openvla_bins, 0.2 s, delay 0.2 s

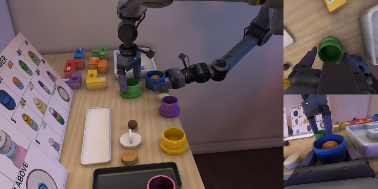R 50 -52 1155, -98 19 -9, -18 -49 85, 82. L -45 -46 1096, 3 86 50, 52 -44 73, 89. Base. Camera 557, -3 -86 -50

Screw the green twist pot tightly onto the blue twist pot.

128 128 128 128 128 128 197 128 128 128 128 128 128 250 128 128 128
